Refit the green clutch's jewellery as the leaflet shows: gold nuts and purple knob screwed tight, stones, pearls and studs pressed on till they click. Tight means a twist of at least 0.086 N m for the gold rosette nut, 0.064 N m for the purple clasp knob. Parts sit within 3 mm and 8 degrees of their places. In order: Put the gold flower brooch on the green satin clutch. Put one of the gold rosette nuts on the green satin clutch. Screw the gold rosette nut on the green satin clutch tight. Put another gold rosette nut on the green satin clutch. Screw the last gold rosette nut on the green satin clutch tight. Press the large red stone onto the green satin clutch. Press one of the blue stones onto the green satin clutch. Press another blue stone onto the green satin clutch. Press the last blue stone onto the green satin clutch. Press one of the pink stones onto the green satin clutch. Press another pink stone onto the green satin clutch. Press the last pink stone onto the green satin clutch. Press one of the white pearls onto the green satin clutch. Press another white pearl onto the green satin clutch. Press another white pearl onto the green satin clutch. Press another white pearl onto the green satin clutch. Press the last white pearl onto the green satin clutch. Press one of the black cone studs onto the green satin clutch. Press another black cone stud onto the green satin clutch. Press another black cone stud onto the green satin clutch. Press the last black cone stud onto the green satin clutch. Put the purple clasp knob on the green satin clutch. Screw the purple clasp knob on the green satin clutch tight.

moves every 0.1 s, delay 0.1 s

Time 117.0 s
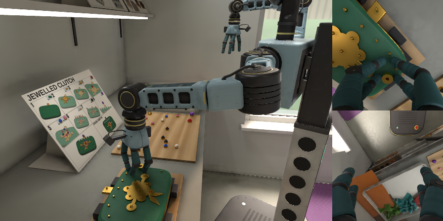C522 R588540577500600499438499422112t519434631i519566631m481566631r481434631e664483566 L476605394497600497443501582004t518511631i519490631m481482631r481518631e549538371

Lt500496500i500505500
Lt500496500
Lt500499500i500502499m500504499r500498500
Lt500497498i500507496m500509497r500493498
Lt500496497i500508495m500510496r500491497
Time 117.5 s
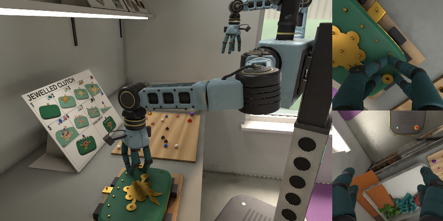C522 R588540577500600499438499422112t519434631i519566631m481566631r481434631e664483566 L476605394497600497443501582000t518508631i519494632m481483631r481518631e549538371

Lt500495498i500509496m500510497r500491497
Lt500495498r500491497
hold
hold
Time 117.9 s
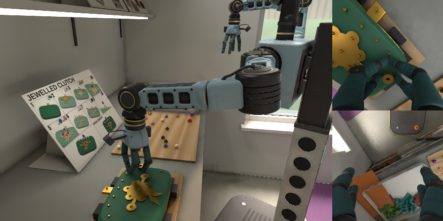C522 R588540577500600499438499422112t519434631i519566631m481566631r481434631e664483566 L476605394497600497443501582000t518507631i519495631m481484631r481518631e549538371

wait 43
L501498500
L501496500
L501494500
L501492500
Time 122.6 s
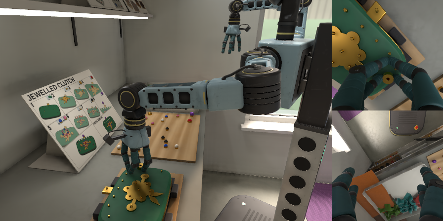C522 R588540577500600499438499422112t519434631i519566631m481566631r481434631e664483566 L476605394497600497443501582000t518507631i519495631m481484631r481518631e549538371

L499490501
L498487501
L496485501499499502500
L495484501498498503500
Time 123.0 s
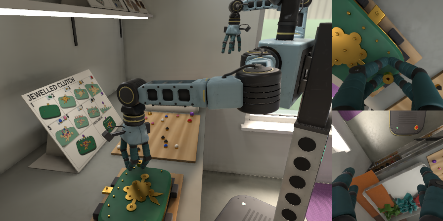C522 R588540577500600499438499422112t519434631i519566631m481566631r481434631e664483566 L475601394497600497443501582000t518507631i519495631m481484631r481518631e549538371

L493484502495496507500
L491485503493494510500
L490486503491493512500
L489487503490493513500
